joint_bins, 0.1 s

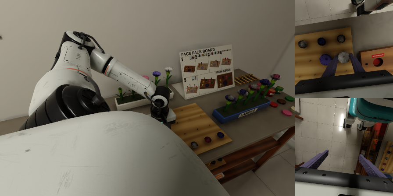R joints 99 42 -62 119 -65 115 -95, 331 -170 372, 0 0 -100, 0 100 0, 128. L joints 38 92 -72 120 -107 60 -57, 285 427 33, 0 0 -100, -100 0 0, 49. Torso joints 402. Base. Head 69 39. Camera 101 80 602, 28 73 -63, 93 -36 0

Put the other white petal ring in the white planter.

128 128 128 128 128 128 128 255 130 133 131 129 135 130 123 77 128 128 128 128 128 128
